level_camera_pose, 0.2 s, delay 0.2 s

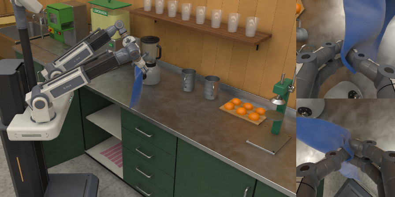R -25 856 1913, 26 77 59, 63 32 -70, 0, tips 0 -3 145, 12 12 147, -12 10 146. L -67 842 2115, 53 78 -34, -85 49 -19, 0, tips 0 7 146, 12 -5 148, -12 -3 147. Camera 2073, 0 49 87, 100 -1 0
R494714728526577559563532430000t500500500i500500500m500500500 L483711779553578466415549481000t500500500i500500500m500500500

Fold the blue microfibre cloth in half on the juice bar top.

R495726728528566570579526445000t500521488i500481491m500484492 L484699777549587489413549501000t500476486i500521489m500519490
